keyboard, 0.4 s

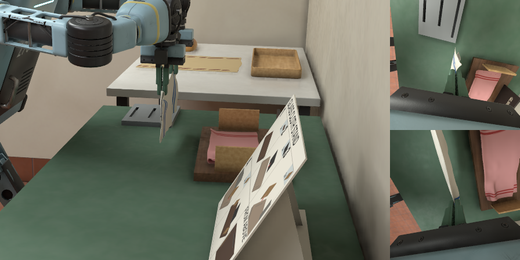R -76 389 1665, -1 100 0, 99 1 -10, 3. L -53 381 1902, 0 100 -1, 100 0 -10, 2. Base. Camera 579, 1 29 96, 100 -3 0

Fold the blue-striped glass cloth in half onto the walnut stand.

R> d28 f1 s9 k1 q1 l4 z3 L> d27 f1 s9 l4 z2
